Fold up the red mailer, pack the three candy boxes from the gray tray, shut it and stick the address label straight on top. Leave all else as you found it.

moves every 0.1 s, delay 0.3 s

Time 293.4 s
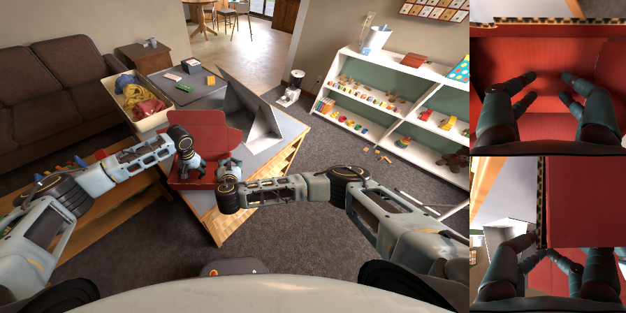C553 R497628337497551586400499497026t518488630i519531631m481504629r481491630e573588292 L459643333499600499400499499036t518527630i519475630m481475631r481527631e407580278 E497553

Rt501515492i500482494m500478486r500523486
Rt501517491i500479492m500475483r500526484
R498502499500500500500t500519490i500476491m500473480r500529481
Rt500519489i500477490m500471478r500530479
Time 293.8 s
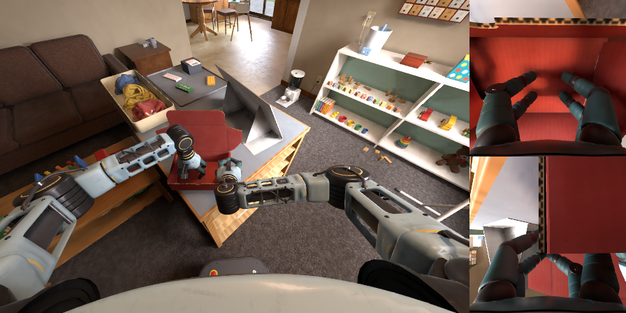C553 R497628337497550586400499498015t518491629i519522629m481503629r481492629e572588292 L459643333499600499400499499036t518528630i519476630m481475631r481527631e407580278 E497553

Rt500520489i500477490m500470478r500532479
hold
Rt501520489
Rr500531478
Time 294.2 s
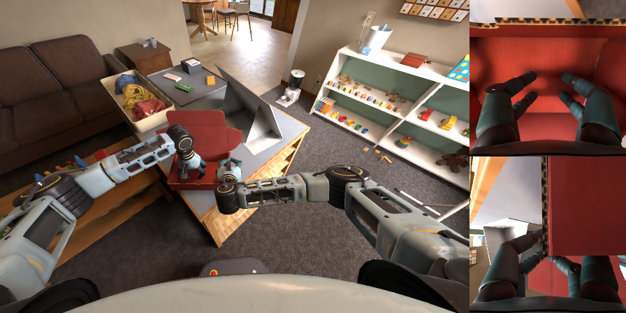C553 R497628337498550586400499498009t518493628i519518629m481502629r481493629e572588292 L459643333499600499400499499036t518528630i519476630m481475631r481527631e407580278 E497553

Ri500477489
R498501498500500501500
R499501498500500506500
R501500498500500512500
R502499499500500516500
R502499499500500517500
R500499499500500513500
hold
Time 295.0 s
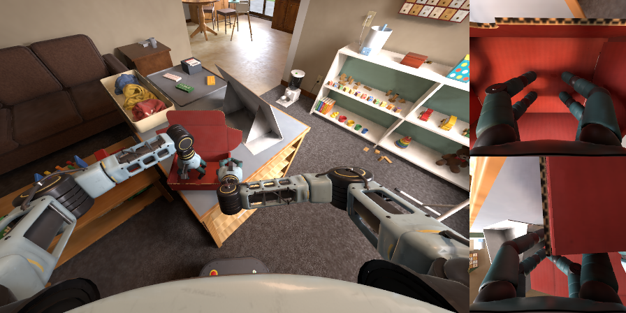C553 R498628337494550586400492498008t518494628i519518629m481502629r481493630e574588291 L459643332499600499400499499036t518528630i519476630m481475631r481527631e407580277 E497553

hold
hold
R496499499500499496500
R495500499500500490500
